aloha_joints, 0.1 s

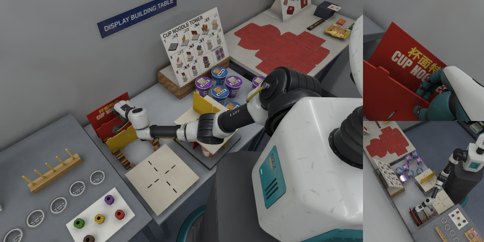R joints 21 17 49 -49 -32 79, 566 -487 127, 29 -29 -91, 64 -65 41, 16, tips 15 31 124, 24 62 125, 7 62 126, -10 40 66, -21 39 59. Torso joints 430. Base. Camera 231 164 975, 3 -60 -80, -100 -5 0
[0.358, 0.296, 0.860, -0.847, -0.563, 1.386, 0.17, 0.015, 0.031, 0.124, 0.024, 0.062, 0.125, 0.007, 0.062, 0.126, -0.010, 0.040, 0.066, -0.021, 0.039, 0.059, 0.430, 0.000, 0.000, 0.000]

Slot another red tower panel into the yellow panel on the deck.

[0.366, 0.295, 0.829, -0.878, -0.546, 1.420, 0.17, 0.015, 0.031, 0.124, 0.024, 0.062, 0.125, 0.007, 0.062, 0.125, -0.010, 0.041, 0.066, -0.021, 0.039, 0.059, 0.430, 0.000, 0.000, 0.000]
